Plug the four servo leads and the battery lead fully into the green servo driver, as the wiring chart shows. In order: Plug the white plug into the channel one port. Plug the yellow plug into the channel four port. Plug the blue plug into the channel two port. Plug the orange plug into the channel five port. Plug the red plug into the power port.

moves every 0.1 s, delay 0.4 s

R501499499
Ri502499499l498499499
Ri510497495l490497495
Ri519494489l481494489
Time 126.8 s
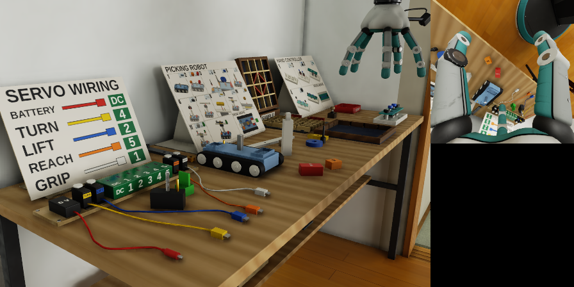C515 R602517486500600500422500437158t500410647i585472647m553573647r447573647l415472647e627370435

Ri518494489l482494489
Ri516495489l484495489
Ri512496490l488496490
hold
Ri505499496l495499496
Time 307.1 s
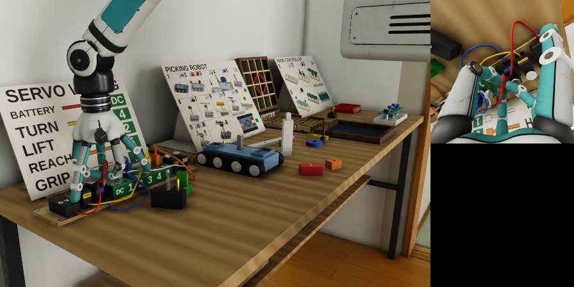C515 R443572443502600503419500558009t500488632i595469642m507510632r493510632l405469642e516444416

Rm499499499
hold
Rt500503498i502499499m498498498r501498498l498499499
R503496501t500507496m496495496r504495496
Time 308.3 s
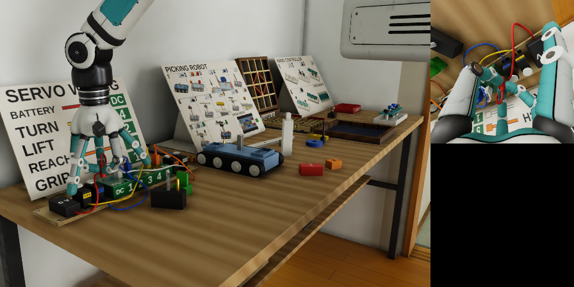C515 R442567444502600503419500558007t500489632i596469641m507509631r493509631l402468641e517440417

R501511501i498501501m492489490
R501508500t500515487i498500501r508488489
Rm491489489r509488489
Rm491488489
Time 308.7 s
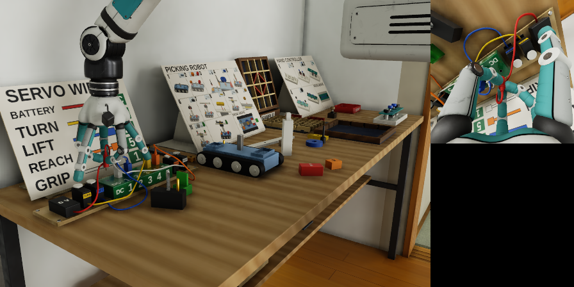C515 R442565452495600500419496558007t500489632i592470644m507509631r493509632l405469643e519438421

Rt500516486r509487488
Ri508498495l494498495
Ri512496493m491488488
Ri513496492l493498494
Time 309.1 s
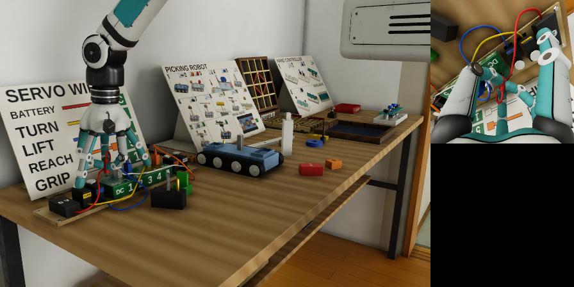C515 R442569452494600500419495558007t500489632i590471645m507509631r493509632l405469643e519441422

Ri512496491l490497492
Ri510497492l488497491
Ri510497492l490497492
hold
hold
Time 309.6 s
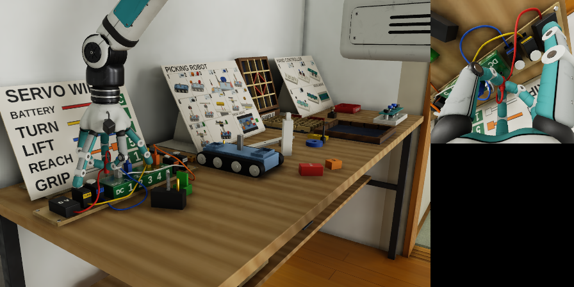C515 R442569452494600500419495558007t500489632i597468641m507509631r493509632l401468640e519441422

hold
hold
R501500500499500499500
R501501500498500498500
